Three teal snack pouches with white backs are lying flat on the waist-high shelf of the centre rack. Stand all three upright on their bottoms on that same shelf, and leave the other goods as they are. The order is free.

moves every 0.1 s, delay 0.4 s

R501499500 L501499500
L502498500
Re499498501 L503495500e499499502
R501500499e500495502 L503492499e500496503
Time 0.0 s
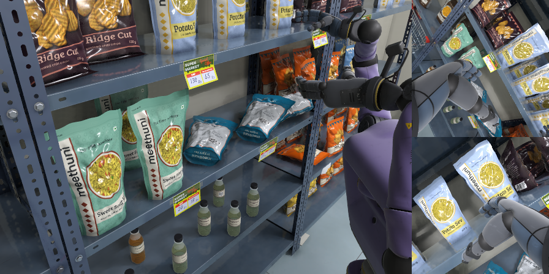C528 R584541536401511486484475596083t517489604i526592607m507592607e660585574 L565555425496502600595469504083t517511604i526408607m507408607e588612345

Re501493503 L503489499e501494503
Re502492503 L502487499e502492504
Re502491504 L502484500e503490504
Re502489505 L502482500500500501500e504487504
Re503488505 L502481500e505486503
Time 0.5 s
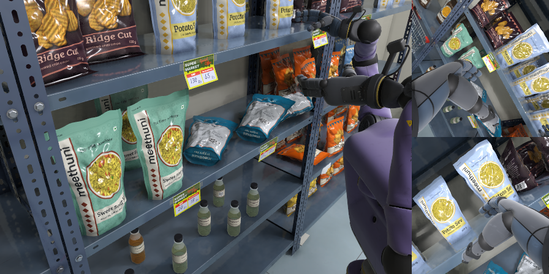C528 R584542536402511486484475596083t517489604i526592607m507592607e660584574 L566553425496502600595469504083t517511604i526408607m507408607e588611346

Re503487505 L501480499e505485504
R501500499e503487505 L500479499e505483505
Re502487505 L501478499e505482505
Re502487504 L501478500e504482505
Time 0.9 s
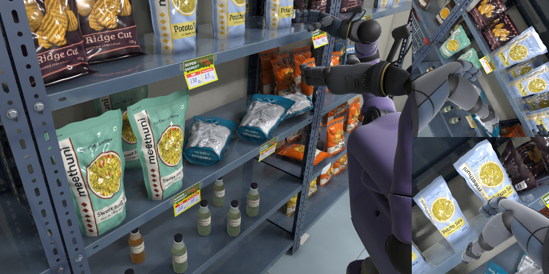C528 R584542536401511487484475596083t517489604i526592607m507592607e661580576 L566547425496502600595469504083t517511604i526408607m507408607e589605347

Re502487504 L501479500e504483505
R502499499e502487504 L500480499e504484504
Re502487504 L501481499e504484504
Re501487504 L501483499e504486504
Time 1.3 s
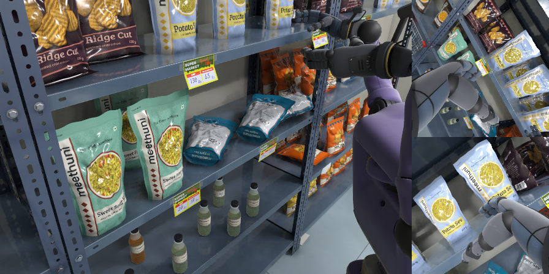C528 R584542536401511487484475596083t517489604i526592607m507592607e663575578 L566538425496502600595469504083t517511604i526408607m507408607e591598349

R502498500e501487503 L500485499e504488503
Re501489503 L500487500e503490503
L500490500
R501498499e500495501 L500494499500500499500e500496504
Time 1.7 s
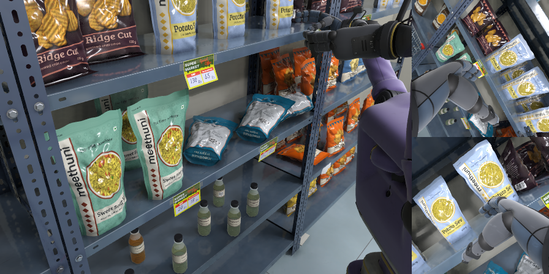C528 R584542536401511487485475596083t517489604i526592607m507592607e664569580 L566529425496502600595469504083t517511604i526408607m507408607e593590351

Re500495500 L500496499e500499504
L502497499e499500503
hold
hold
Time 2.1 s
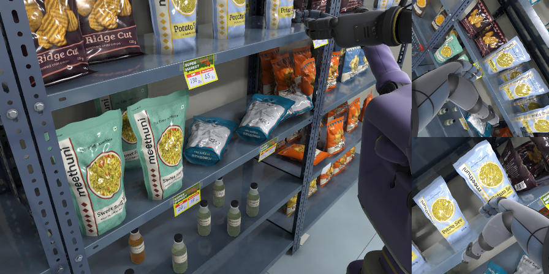C528 R584542536401511487485475596083t517489604i526592607m507592607e665565581 L566524425496502600595469504083t517511604i526408607m507408607e595585352

hold
hold
hold
hold
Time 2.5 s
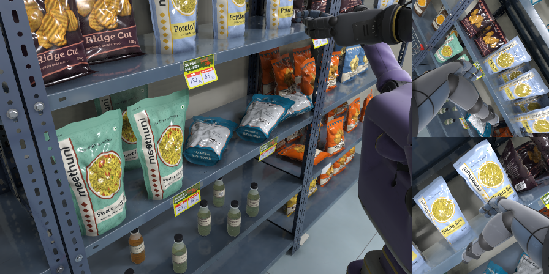C528 R584542536401511487485475596083t517489604i526592607m507592607e665564581 L565524425496502600595468504083t517511604i526408607m507408607e594585353

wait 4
R501500499501499499500
R499503495502499497500
R495509489505499493500
R491516481508499488500e490481489
R487523475510498483500e484477486
R486530470513496480500e480475482
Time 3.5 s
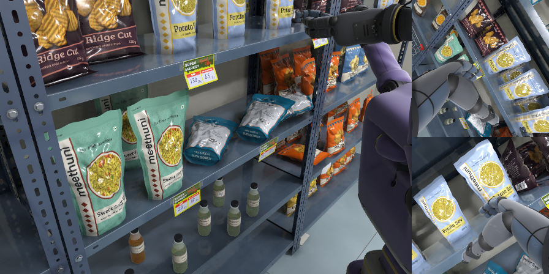C528 R584542535402512486484475595083t517489604i526592607m507592607e665564581 L565523425496502600595468504083t517511604i526408607m507408607e594585353

R487537466514495478500e476473478
R489542464515494476500e471474475
R493544463515493475500e467478473
R497544464514493476500e466483473
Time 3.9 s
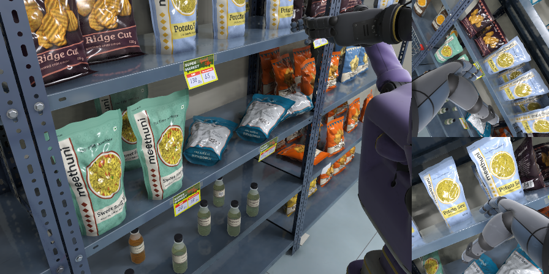C528 R578551527407533487475467591083t517489604i526592607m507592607e661557577 L565523425496502600595468504083t517511604i526408607m507408607e594585353

R501541469512493479500e469488474
R503535474510493482500e473492479
R505526481507495486500e478496484
R505517488504497491500
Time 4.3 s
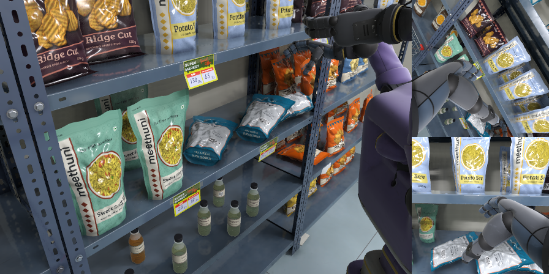C528 R574571511426567490454460579083t517489604i526592607m507592607e649546566 L565523425496502600595468504083t517511604i526408607m507408607e594585353

R503507495
hold
hold
hold
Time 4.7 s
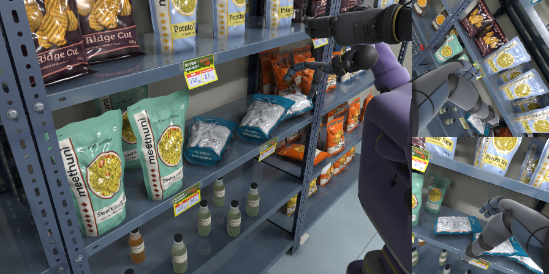C528 R576586501446584495438464570083t517489604i526592607m507592607e638542557 L565523424496502600595468504083t517511604i526408607m507408607e594585353

hold
R502498500
R502497500
hold
hold
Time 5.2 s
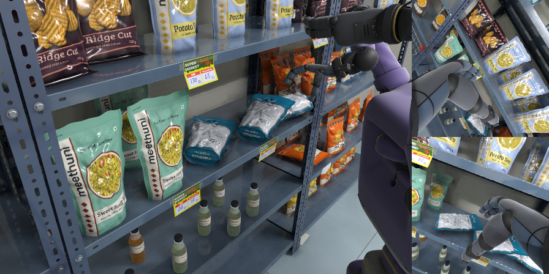C528 R576587500447585495437464569083t517489604i526592607m507592607e637542556 L565523424496502600595468504083t517511604i526408607m507408607e594585353

R486502512504500502500
R470506525507500504500
R463511529507500504500
R464514527507500503500
R465517524507500502500e483518507
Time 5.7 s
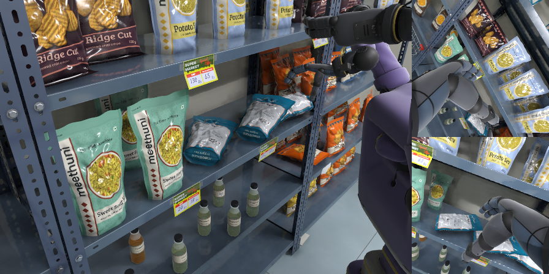C528 R576587500447585495437464569083t517489604i526592607m507592607e637542556 L565523424496502600595468504083t517511604i526408607m507408607e594585353

R465519523506500501500
R465521522505500499500
R466522522505500498500
R467524522505501498500
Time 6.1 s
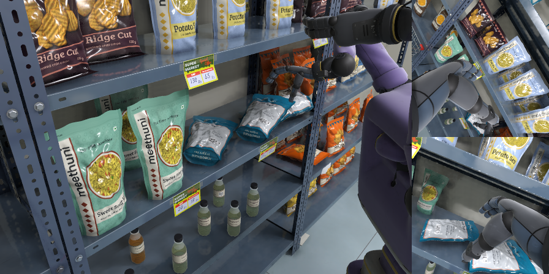C528 R561592512443582504439454565083t517489604i526592607m507592607e633548560 L565523425496502600595468504083t517511604i526408607m507408607e594585353

R468526521505501497500e480519499
R469527521505500495500e480524502
R471529522504500493500
R474529524504500492500
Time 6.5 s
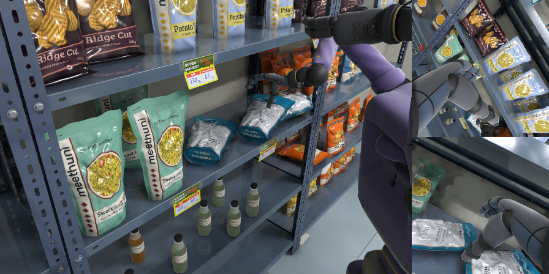C528 R545601522444582511439450561083t517489604i526592607m507592607e626554562 L565523425496502600595468504083t517511604i526408607m507408607e594585353

R477531525504500490500
R481532527503499487500
R486530527503499486500
R493518517502500491500
